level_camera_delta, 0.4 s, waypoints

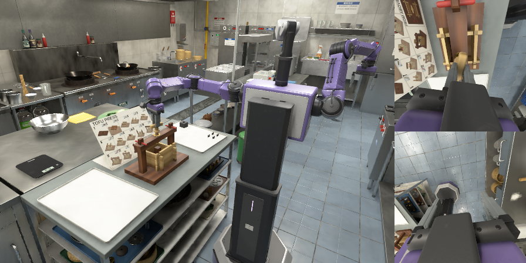R 990 347 1450, 0 100 0, 86 0 -52, 94. L -217 532 1254, 0 100 1, 69 0 -72, 17. Base. Camera 805, 1 42 91, 100 -2 0

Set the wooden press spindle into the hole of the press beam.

R500500501 L500501500499501501540 B500500500
